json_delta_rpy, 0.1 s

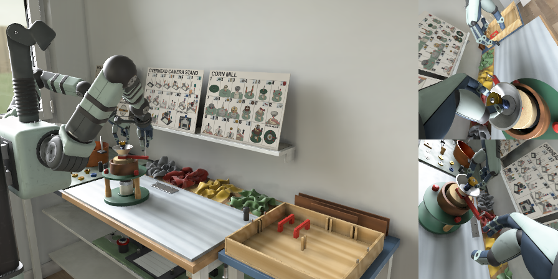R 433 -98 283, 0 0 -100, 74 67 0, 39, tips 13 13 105, 20 65 106, 5 65 105, -8 34 55. L 449 79 268, 0 0 -100, -60 80 0, 12, tips 17 -23 104, 12 -56 105, 5 -38 53, -8 -36 46. Base. Camera -376 -1211 657, 70 66 -25, 68 -73 -1

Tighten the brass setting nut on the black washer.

{"left": {"rotation": {"roll": 0.0, "pitch": 0.0, "yaw": -0.5}, "grip": 0.00}}
